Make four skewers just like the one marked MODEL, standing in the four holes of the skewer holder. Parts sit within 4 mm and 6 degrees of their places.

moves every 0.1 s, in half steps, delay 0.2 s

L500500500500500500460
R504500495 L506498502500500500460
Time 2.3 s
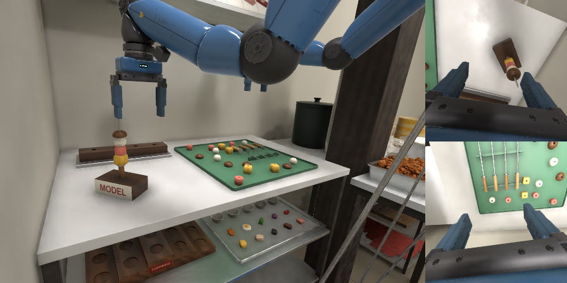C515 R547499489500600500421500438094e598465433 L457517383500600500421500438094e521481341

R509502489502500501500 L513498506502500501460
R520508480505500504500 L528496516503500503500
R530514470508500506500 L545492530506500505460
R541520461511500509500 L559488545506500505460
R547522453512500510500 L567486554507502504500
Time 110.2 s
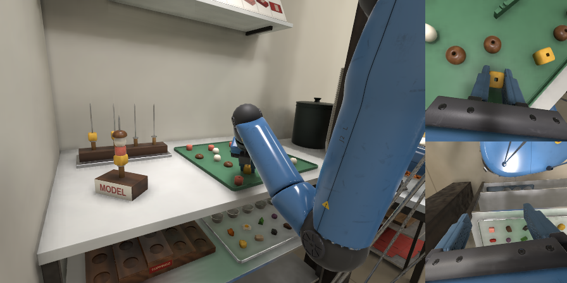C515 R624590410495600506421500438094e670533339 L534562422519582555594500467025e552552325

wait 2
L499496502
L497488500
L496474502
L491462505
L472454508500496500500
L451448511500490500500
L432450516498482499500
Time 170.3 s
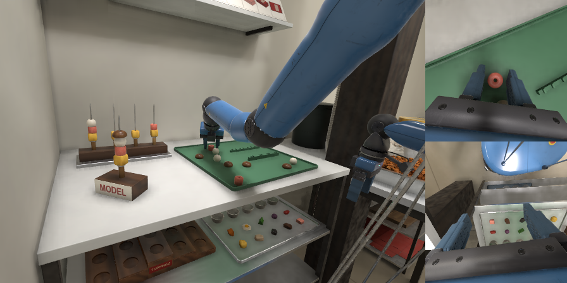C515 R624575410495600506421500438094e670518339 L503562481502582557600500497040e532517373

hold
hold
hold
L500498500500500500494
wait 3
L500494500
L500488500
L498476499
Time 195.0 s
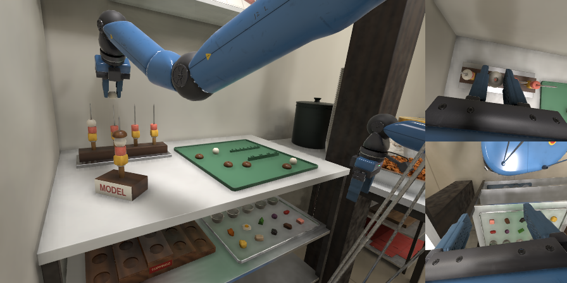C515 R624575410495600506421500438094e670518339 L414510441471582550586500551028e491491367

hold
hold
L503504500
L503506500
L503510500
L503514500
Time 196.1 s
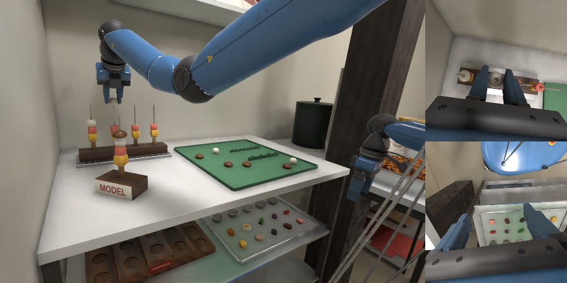C515 R624575410495600506421500438094e670518339 L414516441471582550586500551028e492493366

L500548500
L500548500
L500538500
L500530500
L501526498
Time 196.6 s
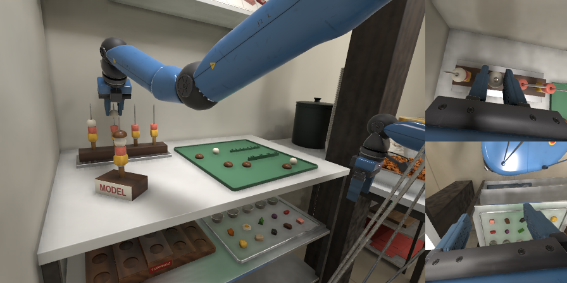C515 R624575410495600506421500438094e670518339 L414527441471582550586500551028e494497365

L501518498
L501512498
hold
hold
hold
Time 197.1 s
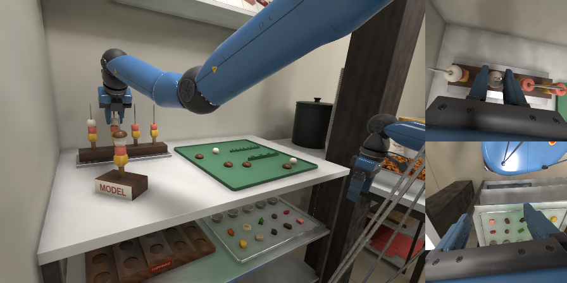C515 R624575410495600506421500438094e670518339 L414533441471582550586500551028e495498365

L500500500500500500514
hold
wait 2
L500498500
hold
hold
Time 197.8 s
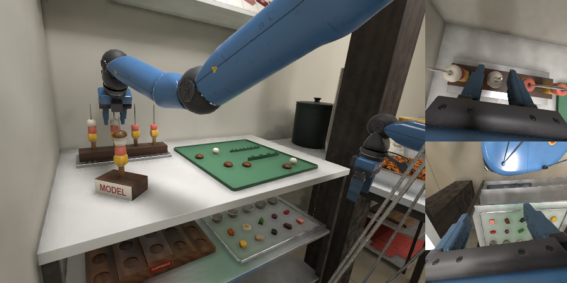C515 R624575410495600506421500438094e670518339 L414533441471582550586500551042e495498365

hold
L502498494
L506496490
L511492481
L516488472
L522482461
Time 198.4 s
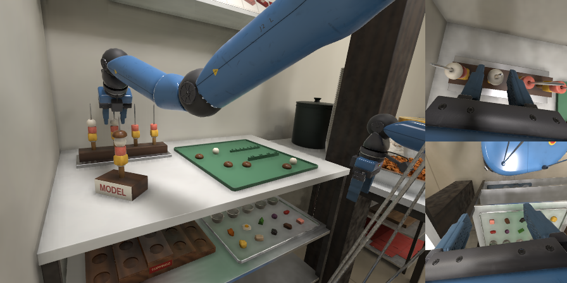C515 R624575410496600506421500438094e670518339 L416532439471582550586500551042e496501363

L532480459
L556490477498506499500
L581504503498512499500
L590516526500514500500
L590522536500516500500
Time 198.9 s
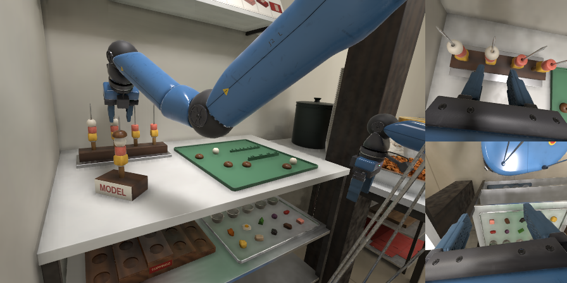C515 R624575410496600506421500438094e670518339 L428529432473582551588500547042e503511358

L593526542498516499500
L593528544498516499500
L590530542501516498500
L586528538501516498500
L584526540500516500500
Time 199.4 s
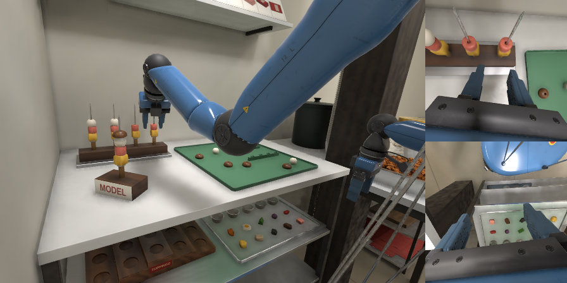C515 R624575410496600506421500438094e670518339 L453536443481582554594500534042e516519359

L587526542500516500500
L586526544500516500500
L585524542500516500500
L585522542500516500500
L586524541501516498500
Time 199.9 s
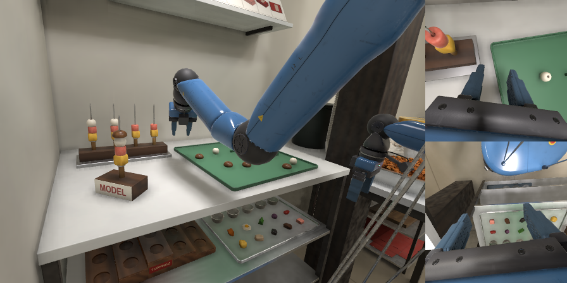C515 R624575410496600506421500438094e670518339 L477543455489582556598500519042e526523360

L587526539501516498500
L587526539500516500500
L583526535500516500500
L575530529501514498500
L551536520501508498500
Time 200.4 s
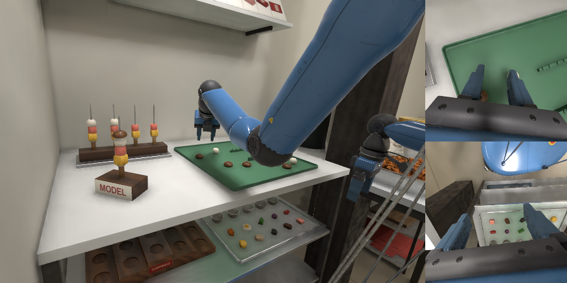C515 R624575410496600506421500438094e670518339 L500550466497582557600500504042e534524363

L526540509500504500500
L509538502
L501534498
L498524499
L499514502
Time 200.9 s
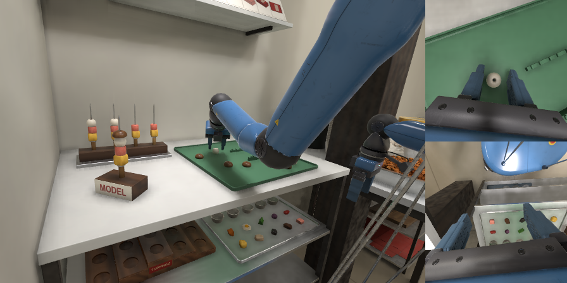C515 R624575410495600506421500438094e670518339 L508561469500582557600500500042e537525362

L500506500
hold
hold
hold
L500500500500500500481
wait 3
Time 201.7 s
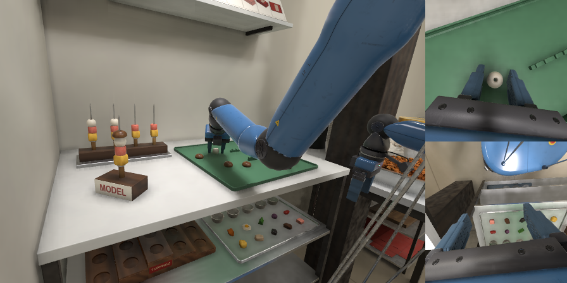C515 R624575410495600506421500438094e670518339 L508563469500582557600500500042e537525362

hold
hold
hold
L500498500500500500494
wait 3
L500494500
L500488500
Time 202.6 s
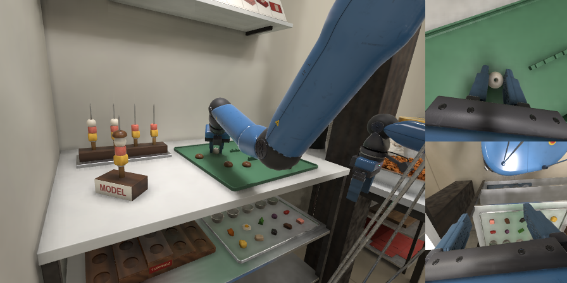C515 R624575410495600506421500438094e670518339 L508562469500582557600500500028e537525362

L500474500
L496460499
L480446493500496500500
L462438486500490500500
L444438479500486500500
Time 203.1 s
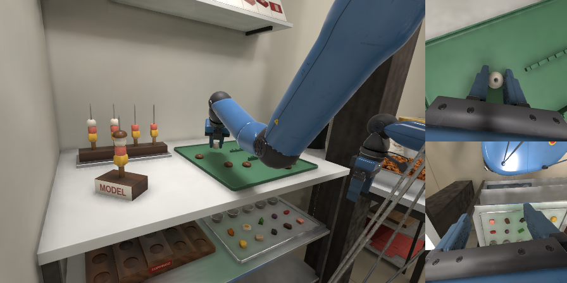C515 R624575410495600506421500438094e670518339 L506554468499582558600500501028e536524363

L431440473500482500500
L424442470500482500500
L423442467500482500500
L422442466498482499500
L422440466500482500500
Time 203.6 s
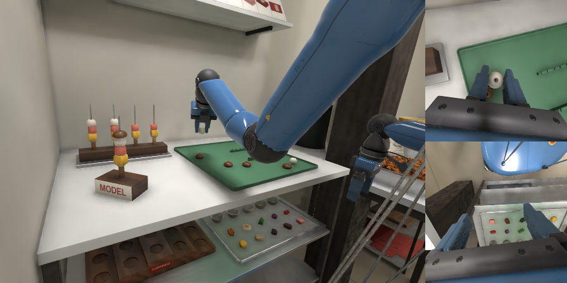C515 R624575410495600506421500438094e670518339 L487537461491582557599500517028e529522364

L419446466499482502500
L415448468499482502500
L415452470500484500500
L417454472500484500500
L418454473500484500500
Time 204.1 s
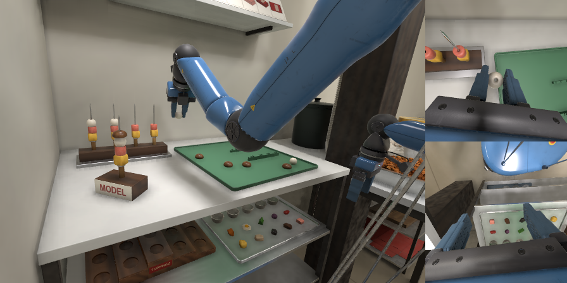C515 R624575410495600506421500438094e670518339 L465522451481582554594500533028e518516366

L418456473500486500500
L417458477500486500500
L416460485500486500500
L422470500499488502500
L432482516499492502500
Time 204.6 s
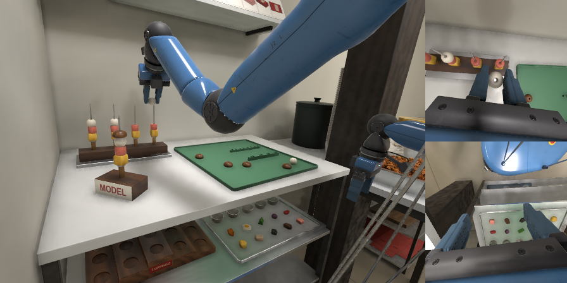C515 R624575410495600506421500438094e670518339 L442511445475582551589499546028e505506368

L451496524502496501500
L470506527502498501500
L485512518
L495510509
L500506503
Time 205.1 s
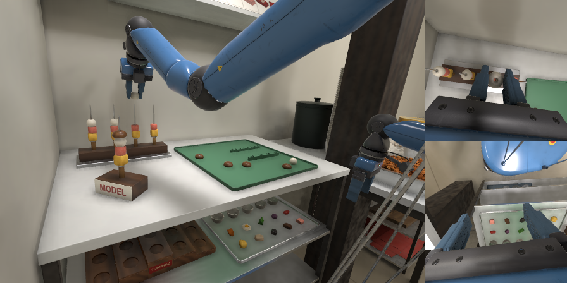C515 R624575410495600506421500438094e670518339 L429510450472582550587500549028e499496372

L500502500
hold
hold
L501502498
L501506498
L501510498
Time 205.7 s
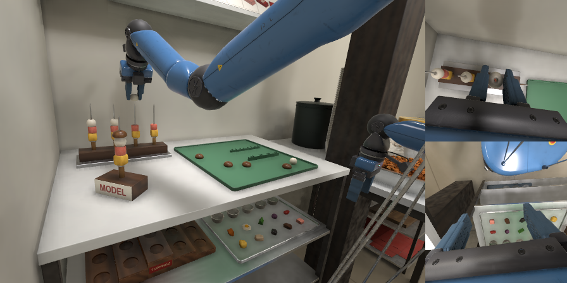C515 R624575410495600506421500438094e670518339 L429511450472582550587500549028e499496371

L503514500
L503516500
L500516500
L498520499
L498528499
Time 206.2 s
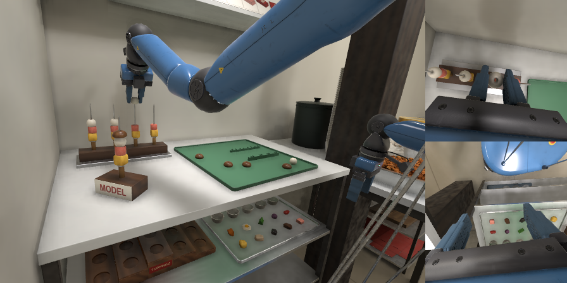C515 R624575410495600506421500438094e670518339 L430515450472582550587500549028e500498371

L500540500
L500550500
L500548500
L500540500
L501530498
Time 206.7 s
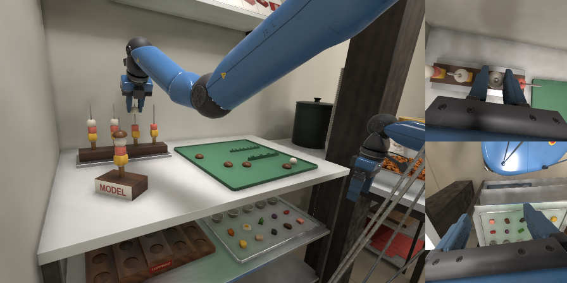C515 R624575410495600506421500438094e670518339 L429525450472582550587500549028e502502369

L501524498
L501518498
L500512500
hold
hold
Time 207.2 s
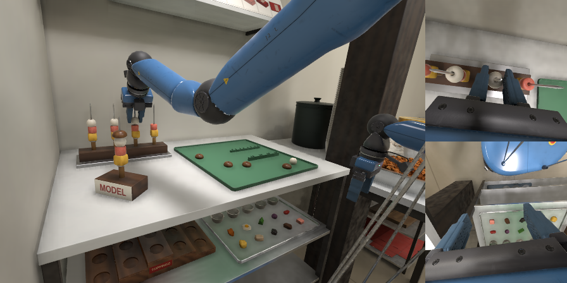C515 R624575410495600506421500438094e670518339 L429533450472582550587500549028e503504368

hold
L501500498500500500515
L501500498500500500514
hold
hold
hold
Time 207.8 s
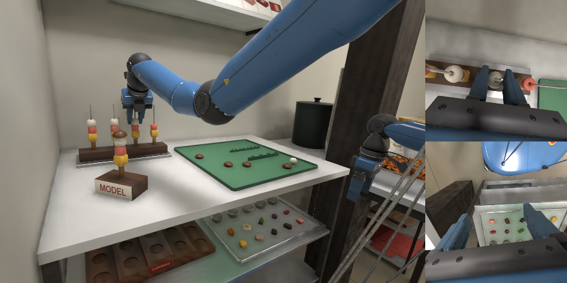C515 R624575410495600506421500438094e670518339 L429533450472582550587500549032e503504368

hold
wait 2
L503496497
L505494491
L511492481
L516488472
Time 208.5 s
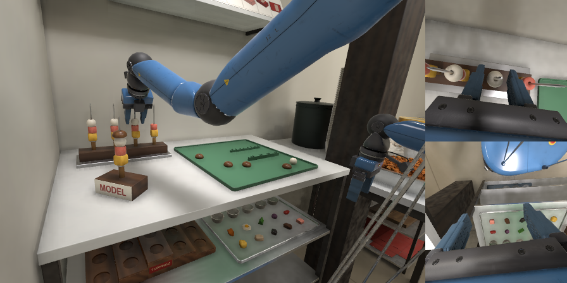C515 R624575410495600506421500438094e670518339 L430532449472582550587500549042e503505367

L522482461
L532482456500502500500
L555490465500508500500
L579500480500514500500
L595508496500518500500
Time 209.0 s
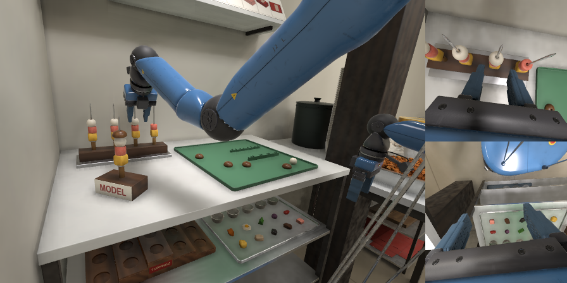C515 R624575410496600506421500438094e670518339 L438529439473582551588500547042e509513361

L600512506498520499500
L599514510498522499500
L596516510500522500500
L596516507500522500500
L597514506500522497500
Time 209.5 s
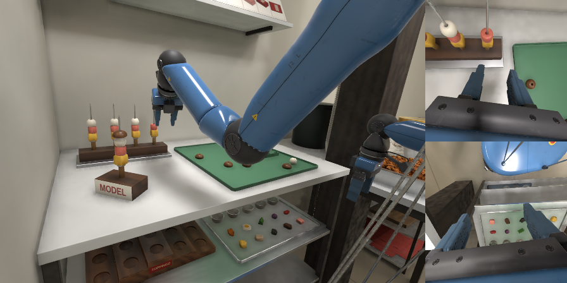C515 R624575410496600506421500438094e670518339 L465532440482582555595501530042e522523356

L597514509500522497500
L598516511500522500500
L597516509500522500500
L597516506500520500500
L599516507500520500500
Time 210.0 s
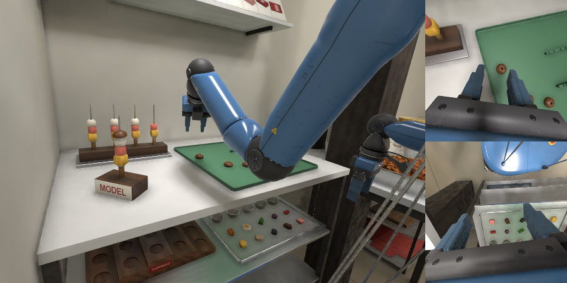C515 R624575410496600506421500438094e670518339 L492536443494582557600500510042e533529352

L600516508501522498500
L599516507501522498500
L597516506498522499500
L596516507498522499500
L596516510500520500500
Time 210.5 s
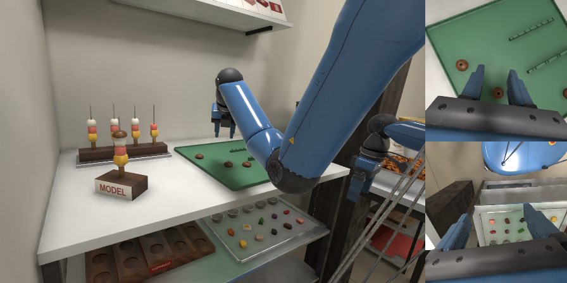C515 R624575410496600506421500438094e670518339 L519541445506582557599500490042e543532347

L596516510500520500500
L596516507501522498500
L596516507501522498500
L596516507500520500500
L597516509500520500500
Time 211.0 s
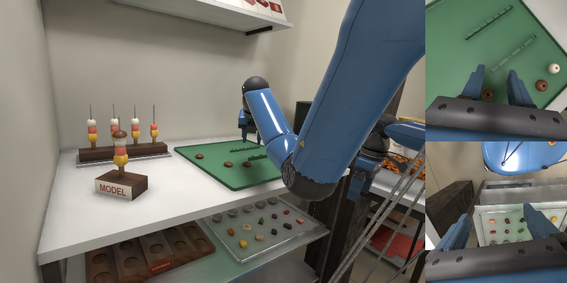C515 R624575410496600506421500438094e670518339 L545545447517582555595500470042e549534345

L599518507498522499500
L598516504500522497500
L598516504501522498500
L591518503500520500500
L578520503500516500500
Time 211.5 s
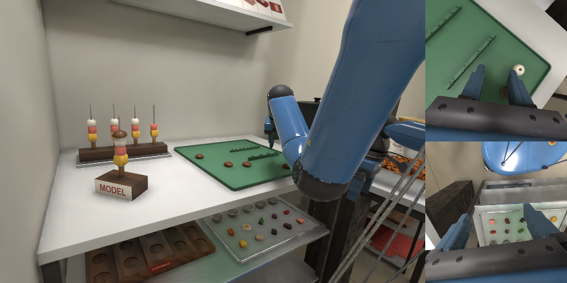C515 R624575410496600506421500438094e670518339 L573550449528582550588500452042e555533346

L550528503500512500500
L522536502
L504538501501502498500
L500534500
L498524499
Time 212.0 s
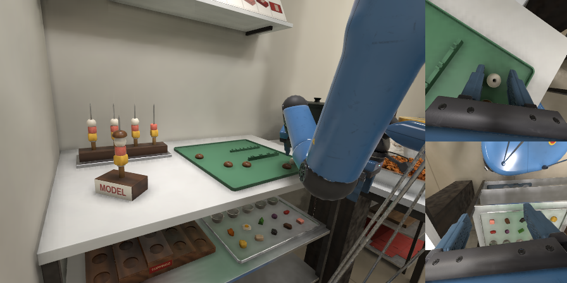C515 R624575410495600506421500438094e670518339 L584559450532582548583500444042e558533346

L498516499
hold
hold
hold
L500500500500500500482
